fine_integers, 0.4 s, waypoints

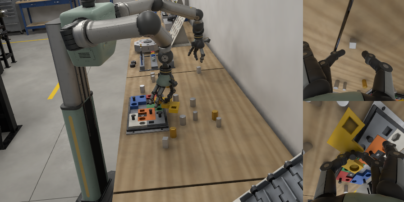R 411 -43 102, -6 -1 -100, -69 -72 5, 8, tips 0 -16 144, 23 78 145, 0 10 145, -23 79 145. L 537 609 105, 0 0 -100, 57 -82 0, 42, tips 0 31 145, 23 -103 129, 0 -29 146, -23 -103 129. Base. Camera 694 -1444 772, -23 88 -42, 97 21 -9
41109,-4330,10231,28771,-11649,-851,834,0,-1571,14382,2303,7759,14496,0,1033,14527,-2303,7942,14477,53743,60949,10499,29978,9380,-74,4216,0,3078,14465,2303,-10272,12907,0,-2908,14631,-2303,-10271,12887,0,0,0

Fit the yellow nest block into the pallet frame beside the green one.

40789,-4425,10702,29095,-11697,-16,0,0,747,13193,2303,7768,14488,0,-2334,12339,-2303,8012,14436,53790,60950,10539,30034,9261,-43,4243,0,3149,14449,2303,-10264,12915,0,-2961,14644,-2303,-10279,12879,35,-2,-1
